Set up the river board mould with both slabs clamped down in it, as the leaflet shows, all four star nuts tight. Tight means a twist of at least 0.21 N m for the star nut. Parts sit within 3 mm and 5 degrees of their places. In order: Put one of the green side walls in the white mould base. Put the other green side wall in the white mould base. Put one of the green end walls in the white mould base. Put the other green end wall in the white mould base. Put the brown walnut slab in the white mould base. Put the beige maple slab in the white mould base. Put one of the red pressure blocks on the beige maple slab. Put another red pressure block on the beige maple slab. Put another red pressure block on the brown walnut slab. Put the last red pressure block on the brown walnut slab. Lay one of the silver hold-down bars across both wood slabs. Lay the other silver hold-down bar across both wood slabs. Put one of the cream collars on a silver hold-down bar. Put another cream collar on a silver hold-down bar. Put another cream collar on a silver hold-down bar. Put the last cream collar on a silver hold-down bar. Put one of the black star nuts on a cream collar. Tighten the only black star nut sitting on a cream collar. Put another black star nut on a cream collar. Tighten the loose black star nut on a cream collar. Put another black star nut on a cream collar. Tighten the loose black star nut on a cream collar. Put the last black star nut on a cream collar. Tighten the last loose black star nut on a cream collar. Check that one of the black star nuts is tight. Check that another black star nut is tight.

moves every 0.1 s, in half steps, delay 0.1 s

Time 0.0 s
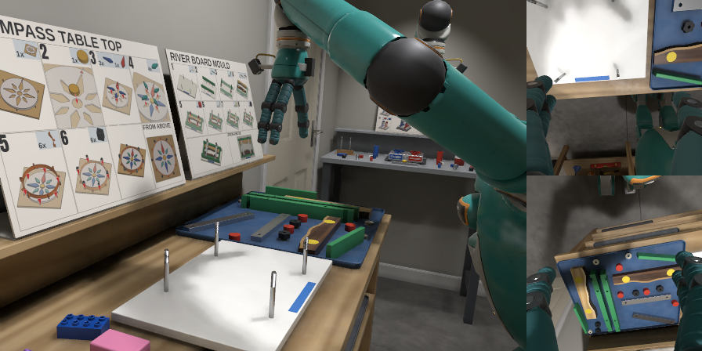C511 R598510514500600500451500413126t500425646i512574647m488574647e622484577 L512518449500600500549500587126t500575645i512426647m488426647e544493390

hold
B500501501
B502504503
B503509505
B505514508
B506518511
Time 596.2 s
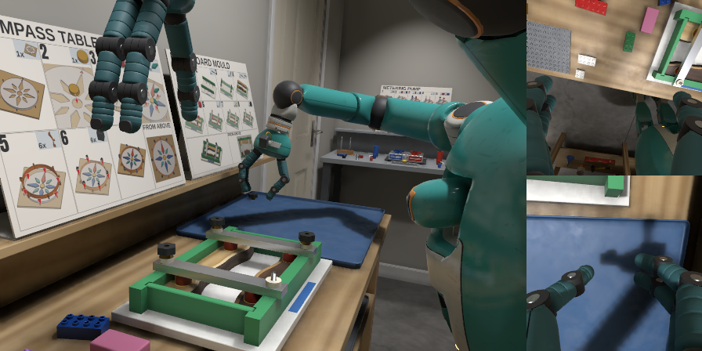C511 R501558506474596492407477527044t500469645i512530646m488529646e582510546 L477505352500600500521500598126t500575645i512426647m488426647e526480307

R514510545517470507500
R514512545518470509500e539482509
R512514546516470510500
R512514546516470510500
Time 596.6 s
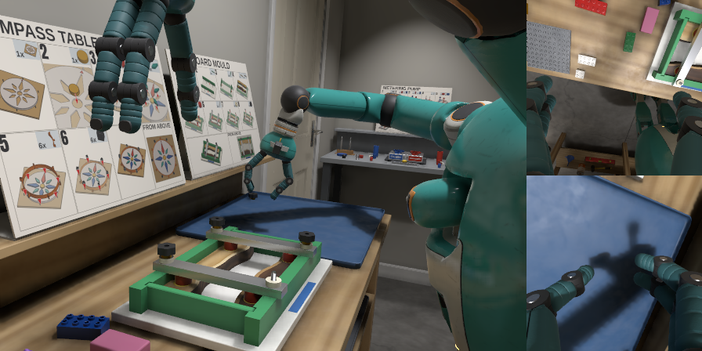C511 R504560517470595498405470502044t500469645i512530646m488529646e590507548 L477505352500600500521500598126t500575645i512426647m488426647e526480307

R512514546516470510500
R512512546515470512500
R511512544514470513500
R512514546514468513500
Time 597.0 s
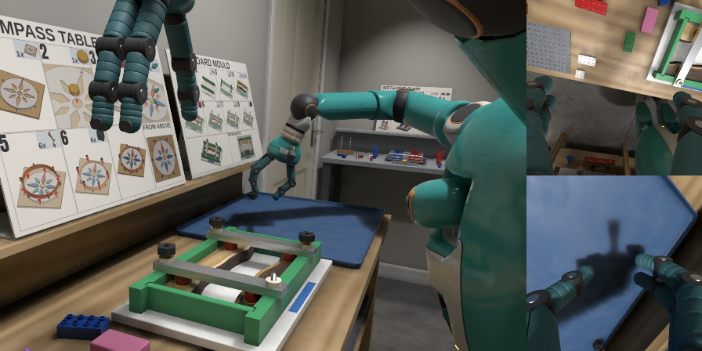C511 R507563527462593501410464476044t500469645i512530646m488529646e599504549 L477505352500600500521500598126t500575645i512426647m488426647e526480307

R512516546514468515500
R511514548513468516500
R514514549510468515500
R513512547508468516500
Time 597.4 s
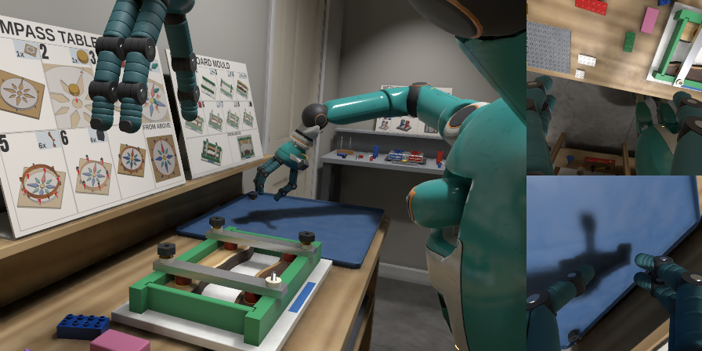C511 R509566537452588500424458451044t500469645i512530646m488529646e609499549 L477505352500600500521500598126t500575645i512426647m488426647e526480307

R513512547509468518500
R514512549509468518500
R513512552509466518500
R510514555511470517500
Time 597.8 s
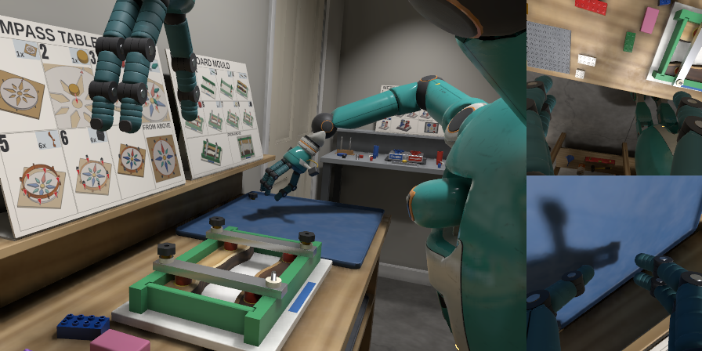C511 R512569548442581493444453432044t500469645i512530646m488529646e615495548 L477505352500600500521500598126t500575645i512426647m488426647e526480307

R507514557511472517500
R503518568514478520500
R502524582517484520500
R502524587520496517500
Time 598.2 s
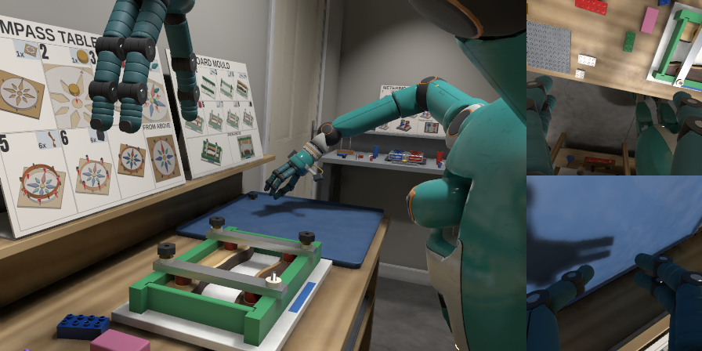C511 R513572561433573487466454418044t500469645i512530646m488529646e616496549 L477505352500600500521500598126t500575645i512426647m488426647e526480307

R497522587523510515500
R492520585526520511500
R493522587525524510500
R486520586522524509500e488540506
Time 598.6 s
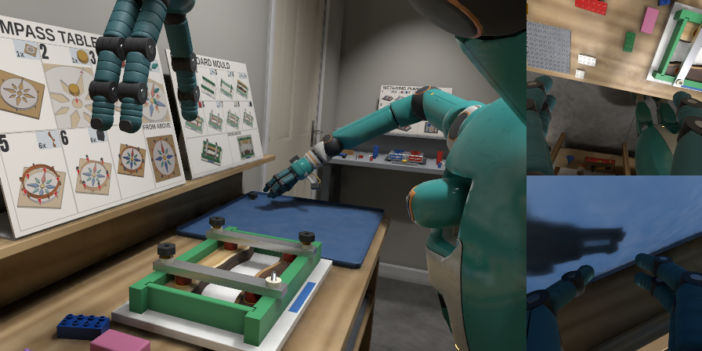C511 R512577581426567502466465413044t500469645i512530646m488529646e615503550 L477505352500600500521500598126t500575645i512426647m488426647e526480307

R474522581520524508500
R463520564514516506500
R454510542508508503500
R463510524
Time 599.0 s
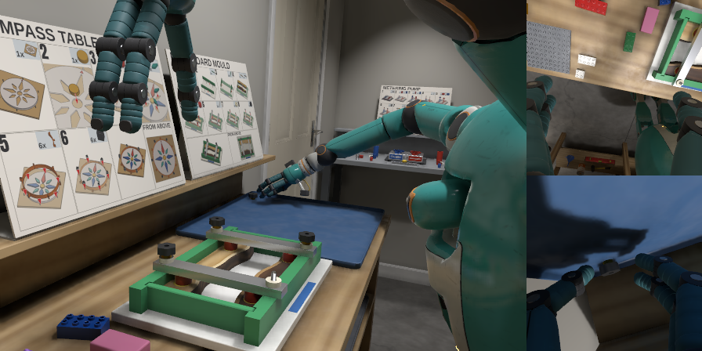C511 R507581599424561523454475415044t500469645i512530646m488529646e609513551 L477505352500600500521500598126t500575645i512426647m488426647e526481307

R475504513
R489502505500500500500
hold
hold
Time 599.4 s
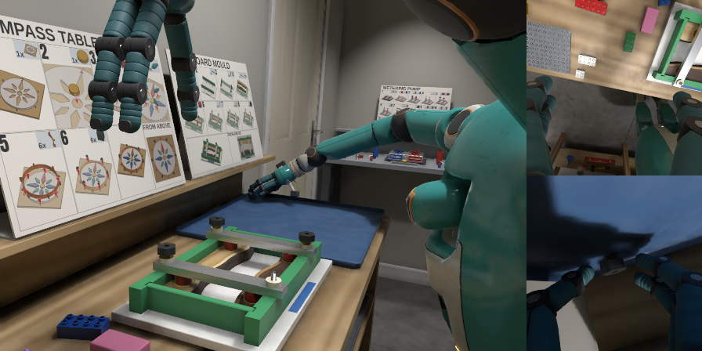C511 R501583603424561524453476415044t500469645i512530646m488529646e603518551 L477505352500600500521500598126t500575645i512426647m488426647e526481307

hold
R498500501
R499502503t500501500i500499500
R496502502t500503500i500498500m500498500
R495502503500498500500t500501500i500499500m500499500
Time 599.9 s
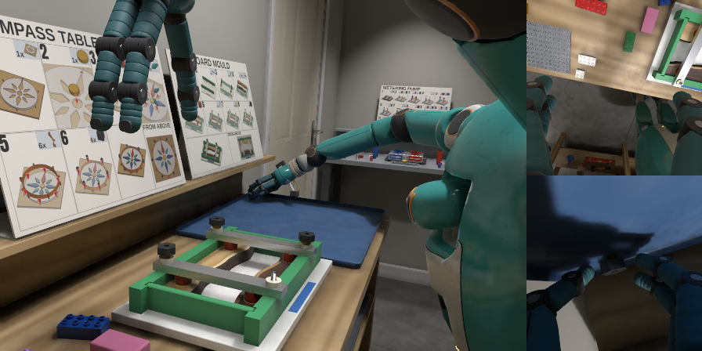C511 R501583603424561525453476415044t500469645i512530646m488529646e603518551 L477505352500600500521500598126t500575645i512426647m488426647e526481307

R494502505t500503500i500498500m500497500
R494502505t500501500m500499500
R491502505500498500500t500502500m500499500
R491502505t500499500
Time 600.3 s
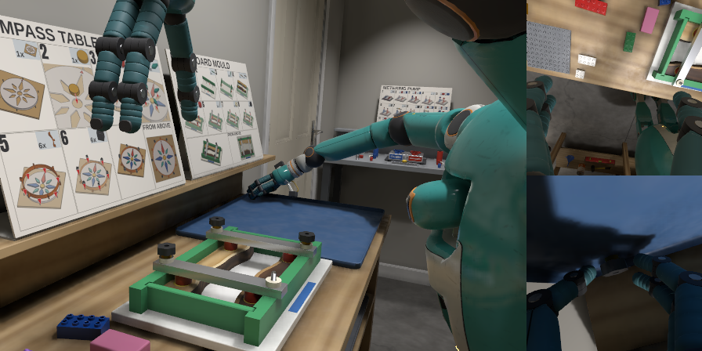C511 R500583604424561524454476415039t500472645i512528646m488527646e601520551 L477505352500600500521500598126t500575645i512426647m488426647e526481307

R494502505t500499500
hold
R498502501
R498502501
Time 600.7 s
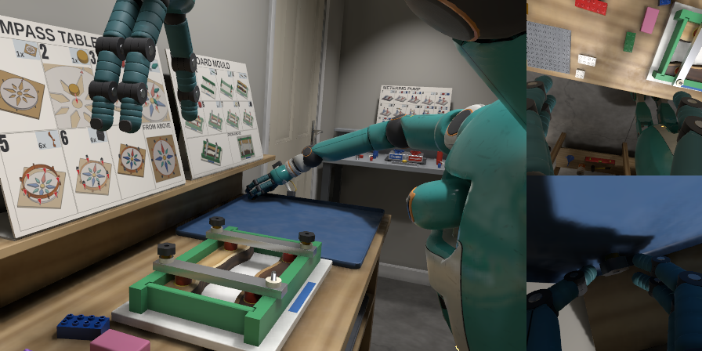C511 R498584605424561523455476414039t500472645i512528646m488527646e600522550 L477505352500600500521500598126t500575645i512426647m488426647e526481307

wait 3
R498500501t500507499i500494499m500494499
Rt500518495i500486497m500486497
Rt500528489i500478493m500478493
Rt500496501i500502501m500502501
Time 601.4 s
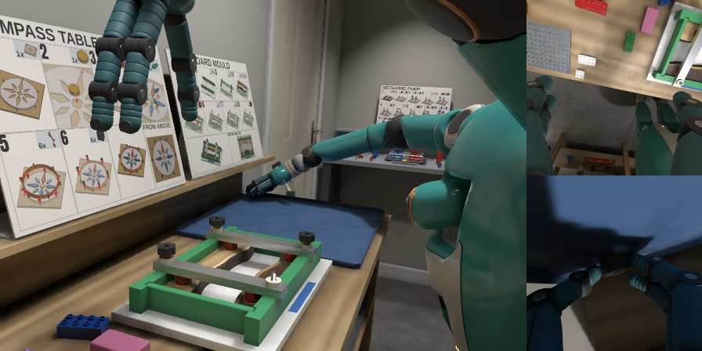C511 R498584605424561523455476414024t500480643i512522645m488520645e599522550 L477505352500600500521500598126t500575645i512426647m488426647e526481307

Rt500490503
Rt500487504i500502501
Rt500493502i500501501
Rt500504500i500496500m500496500
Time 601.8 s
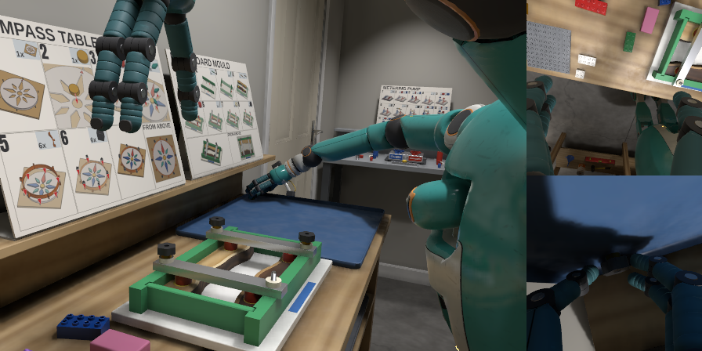C511 R498584605424561523455476414035t500473646i512525647m488523646e599522550 L477505352500600500521500598126t500575645i512426647m488426647e526481307

Ri500495500m500495500
Rt500506499i500494499
Rt500506500i500495500m500496500
Rt500501500i500499500m500496500
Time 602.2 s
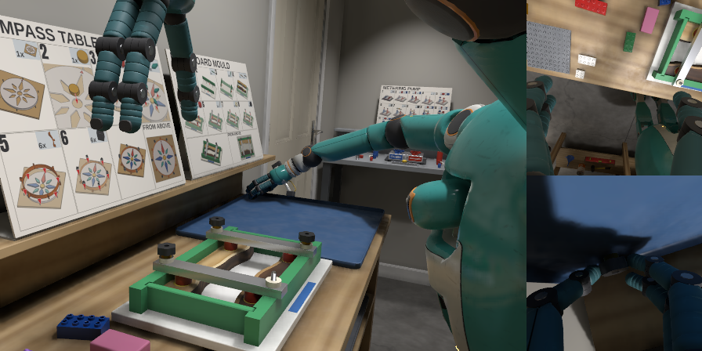C511 R498584605424561523455476414027t500477646i512522647m488519646e599522550 L477505352500600500521500598126t500575645i512426647m488426647e526481307

Rm500496500
Rm500496500
Rm500496500
Rm500496500
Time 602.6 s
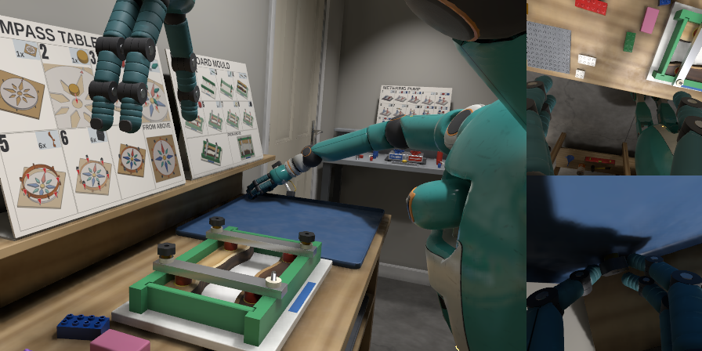C511 R498584605424561523455476414024t500477646i512522647m488515646e599522550 L477505352500600500521500598126t500575645i512426647m488426647e526481307

Rm500496500
Rm500495500
hold
Rm500495500
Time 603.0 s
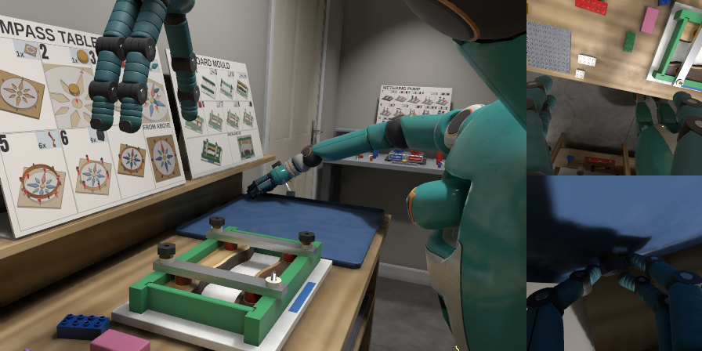C511 R498584605424561523455476414022t500477646i512522647m488510646e599522550 L477505352500600500521500598126t500575645i512426647m488426647e526481307

Rm500495500
Rm500495500
Rt500505499i500496499m500498499
Rt500509497i500493498m500497497
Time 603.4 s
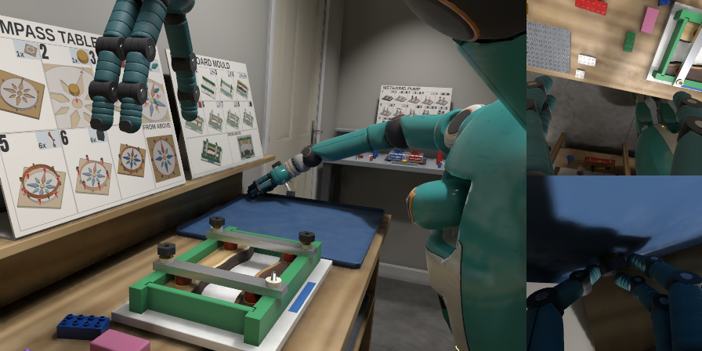C511 R498584605424561523455476414020t500477646i512522647m488507647e599522550 L477505352500600500521500598126t500575645i512426647m488426647e526481307

Rt500513496i500490497m500494496
Rt500511496
R502498499i500490497m500492497
R505496497
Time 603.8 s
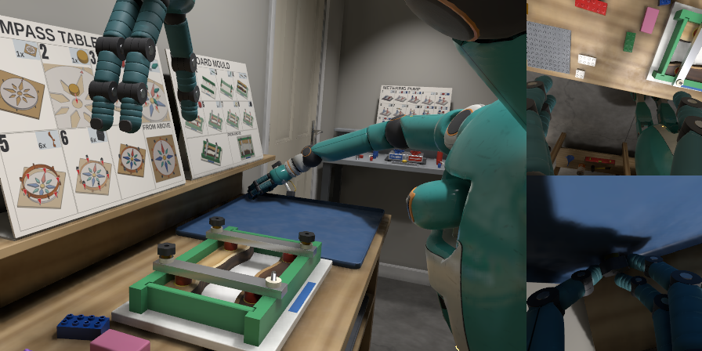C511 R498584605424561523455476414018t500480645i512521647m488507646e599522550 L477505352500600500521500598126t500575645i512426647m488426647e526481307

R512494496
R519494493i500489497
R528494488
R534496483
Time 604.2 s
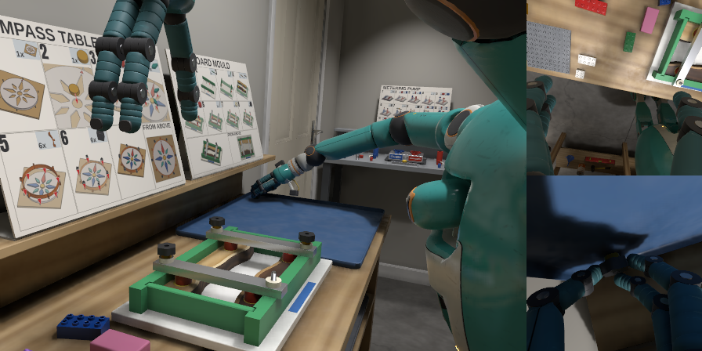C511 R501582603424561523454476414018t500480645i512521647m488507646e602520551 L477505352500600500521500598126t500575645i512426647m488426647e526481307

R537494481500498500500
R537496481
R536496479500496500500
R533494476498492501500
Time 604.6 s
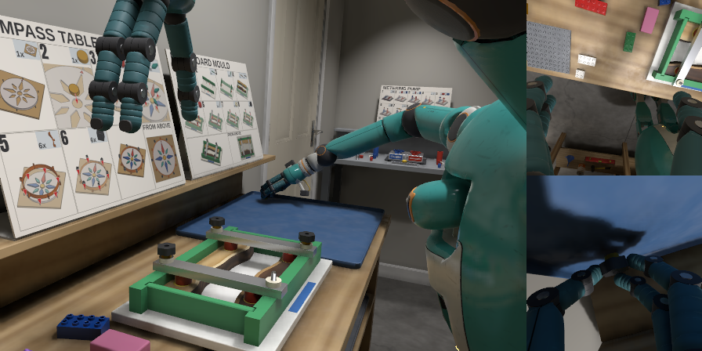C511 R509581599424561523455476414017t500480645i512521647m488507646e610514551 L477505352500600500521500598126t500575645i512426647m488426647e526481307

R527494475497486499500
R525494474499484498500e533500499
R519494477500486500500
R513494482500490500500
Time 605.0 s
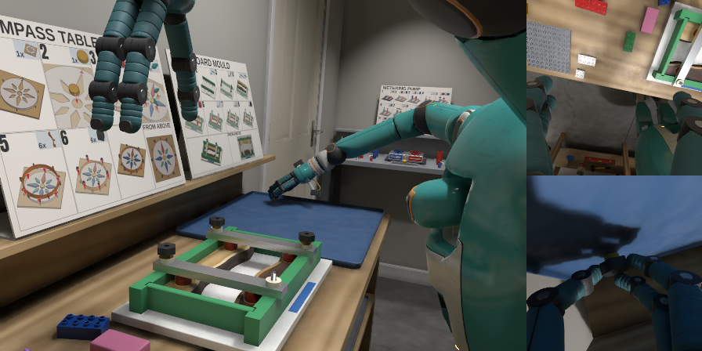C511 R515580593422561515464476410017t500480645i512521647m488507646e618511551 L477505352500600500521500598126t500575645i512426647m488426647e526480307

R509500487500492500500
R504494494501494502500e513508500
R503500496
R502500499
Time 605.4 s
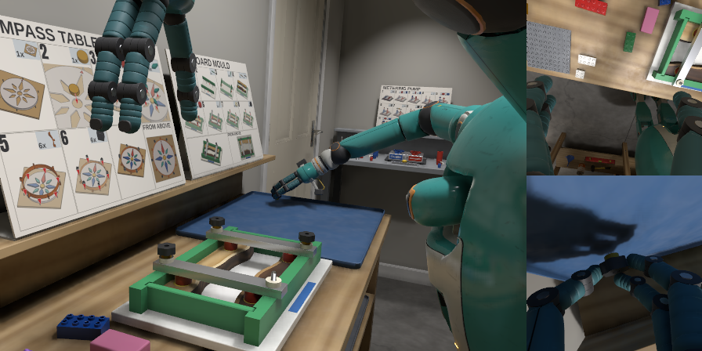C511 R517579591421561511469476408017t500480645i512521647m488507646e622512551 L477505352500600500521500598126t500575645i512426647m488426647e527480307

hold
hold
hold
Re505512502
Re512524501
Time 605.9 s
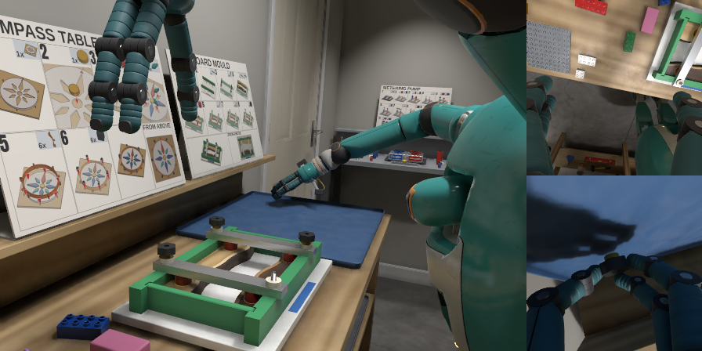C511 R517579591421561511469476408017t500480645i512521647m488507646e622512550 L477505352500600500521500598126t500575645i512426647m488426647e527480307

Re513530500
Re513530498
Re513538498
Re512544496
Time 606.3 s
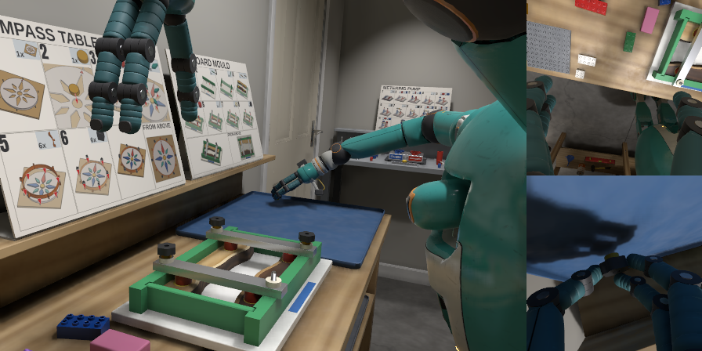C511 R517579591421561511469476408017t500480645i512521647m488507646e625518550 L477505352500600500521500598126t500575645i512426647m488426647e526480307

Re511552495
Re510550493
Re506560490
Re503562487
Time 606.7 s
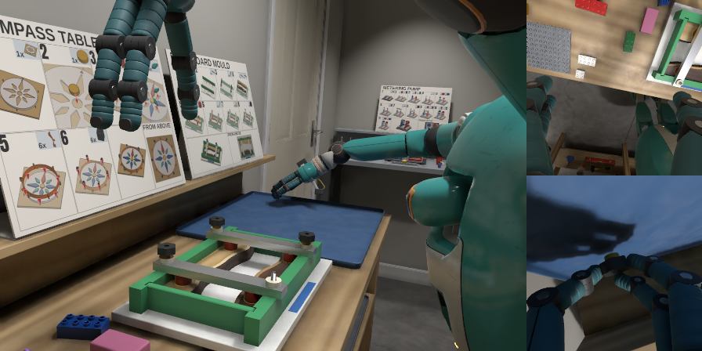C511 R517579591421561511469476408017t500480645i512521647m488506646e627529549 L477505352500600500521500598126t500575645i512426647m488426647e527480307

Re497564486
R499500498e494560485
R499498494500498500500e495540489
R500492487500494500500
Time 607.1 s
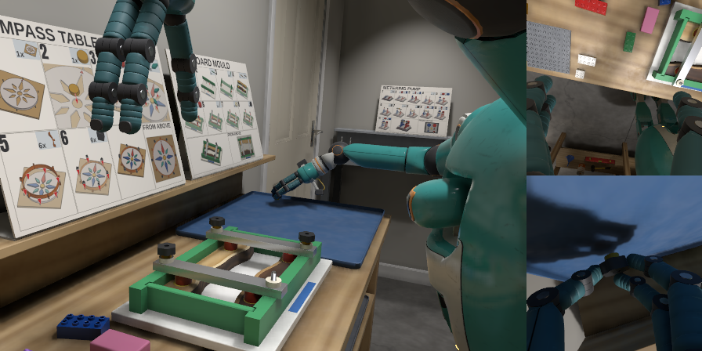C511 R517579591421561511469476408017t500480645i512521647m488506646e627543546 L477506352500600500521500598126t500575645i512426647m488426647e526481307

R499488476499490498500
R500484464498484496500
R500474448498478496500
R502470438498476496500
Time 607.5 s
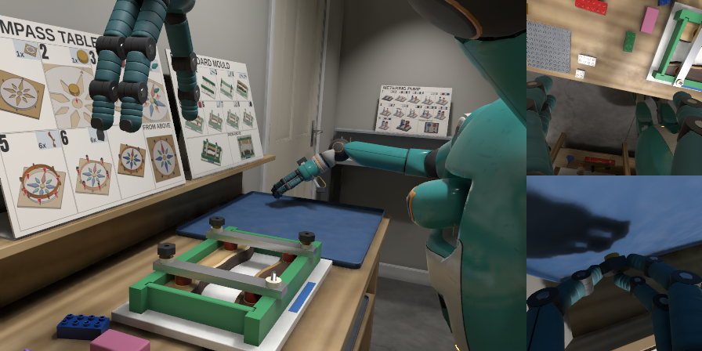C511 R517577585421562504476475406017t500480645i512521647m488506646e628543546 L477505352500600500521500598126t500575645i512426647m488426647e526481307

R501470432498474496500
R500470430499474498500
R501472428499474498500
R500472426499474498500
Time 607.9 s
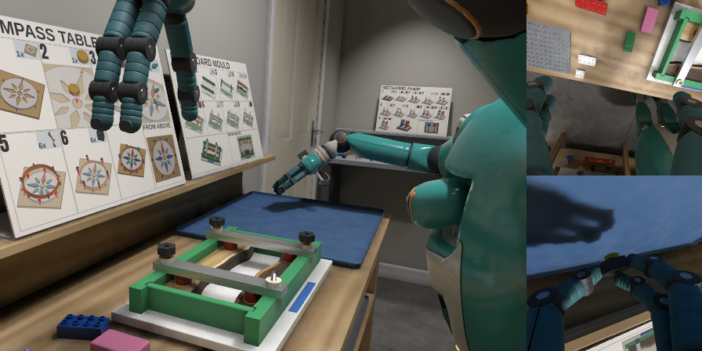C511 R517570570424564489493475403017t500480645i512521647m488506646e630541546 L477505352500600500521500598126t500575645i512426647m488426647e526481307

R499474424499476498500
R501474423499476498500
R501474423497476499500
R501476423498478501500
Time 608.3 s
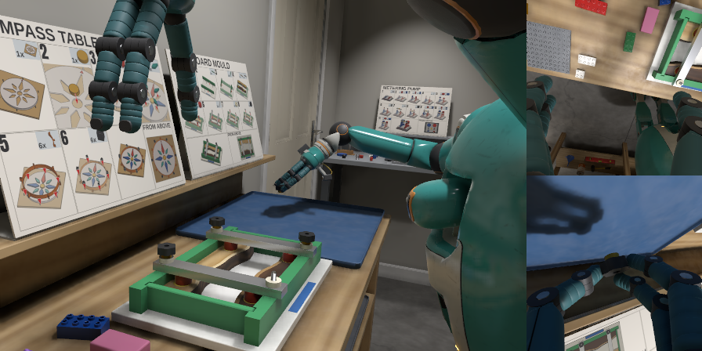C511 R518564553428565475511475404017t500480645i512521647m488506646e630539546 L477505352500600500521500598126t500575645i512426647m488426647e526481307

R503478422500480500500
R505480421500478500500
R503480422498478501500e491490505
R501482423498478501500
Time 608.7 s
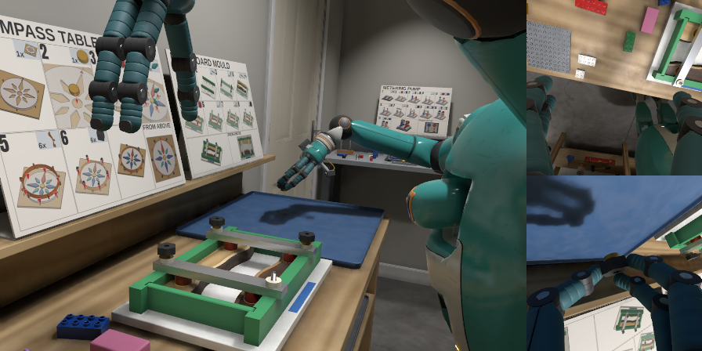C511 R519559536433564463527475407017t500480645i512521647m488506646e630538547 L477505352500600500521500598126t500575645i512426647m488426647e526481307

R499482424500480500500
R497484423500480500500
R497488420500478500500
R497490419500480500500
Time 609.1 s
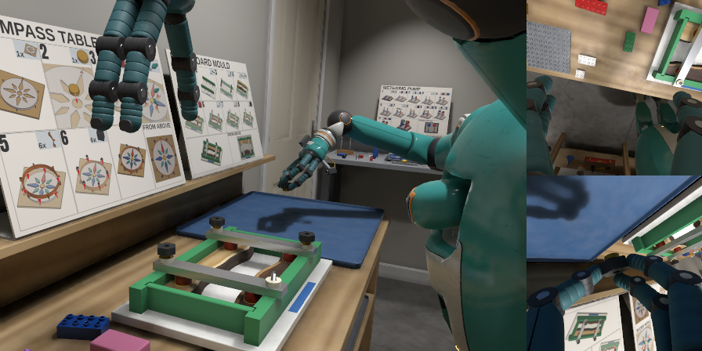C511 R518555518439564453541475412017t500480645i512521647m488506646e626536548 L477505352500600500521500598126t500575645i512426647m488426647e526481307

R495492420497480499500
R495492420497480499500e462490506
R493492420500482500500
R491494421501482502500
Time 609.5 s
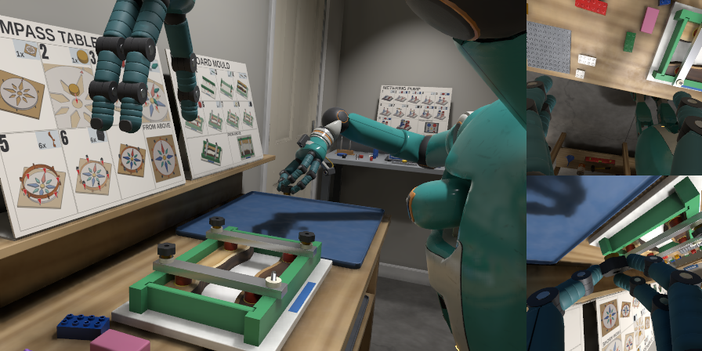C511 R518553500448564444554474420017t500480645i512521647m488506646e619535549 L477505352500600500521500598126t500575645i512426647m488426647e526481307

R491494421500480500500
R493494420498480501500
R492496419498482501500
R492498419500482500500
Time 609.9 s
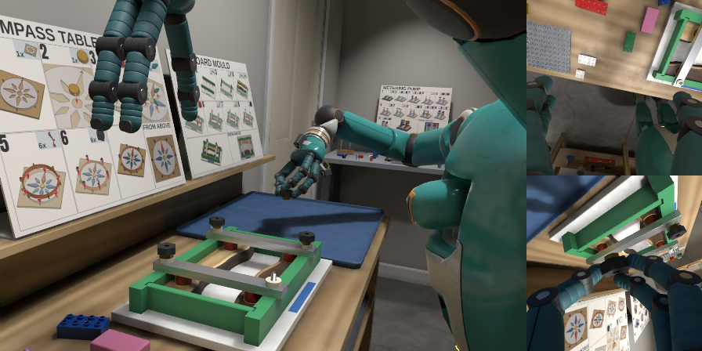C511 R516552482456564437565474428017t500480645i512521647m488506646e607535549 L477505352500600500521500598126t500575645i512426647m488426647e526481307

R495498420500482500500
R495498420500482500500
R494498418500480500500
R494496418500480500500
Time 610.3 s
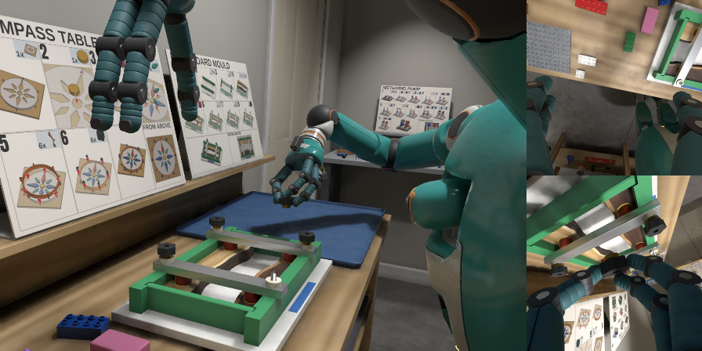C511 R515552463465564432574474438017t500480645i512521647m488506646e591539545 L477505352500600500521500598126t500575645i512426647m488426647e526481307

R494496418500482500500
R492498419498482501500
R493500420497484499500t500509498m500492496
R493498420500486500500
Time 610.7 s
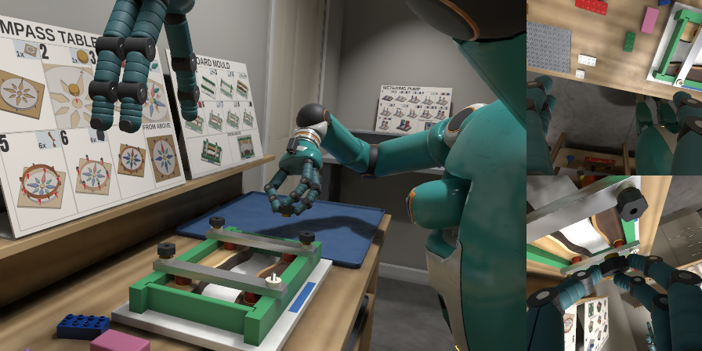C511 R514551445476564427583474450017t500480645i512521647m488506646e575543538 L477505352500600500521500598126t500575645i512426647m488426647e526481307

R490498420500486500500
R489502420500488500500
R487506421500492500500
R484506421500494500500
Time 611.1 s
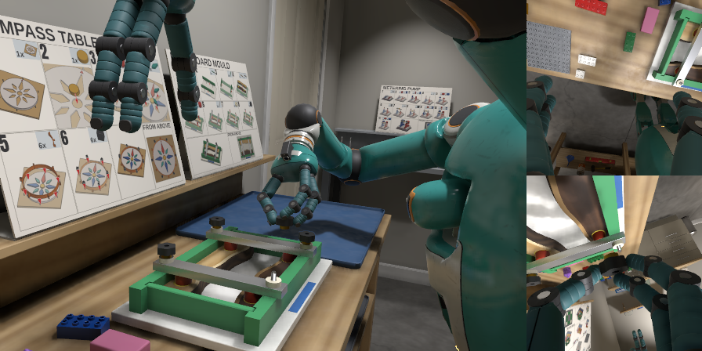C511 R512551427484564425587474459017t500479646i512520647m488506646e560545526 L477505352500600500521500598126t500575645i512426647m488426647e526481307

R482506421500494500500
R484510429498494501500
R488522450
R494528471
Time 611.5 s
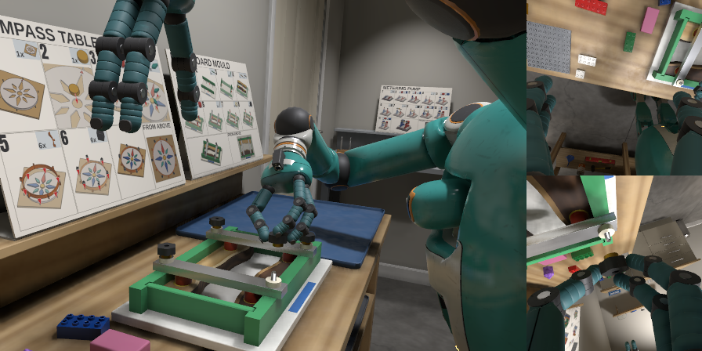C511 R508553410488564424589474464017t500479646i512520647m488506646e549546513 L477505352500600500521500598126t500575645i512426647m488426647e526481307

R499524489500500500500
R499516498
R500508500
hold
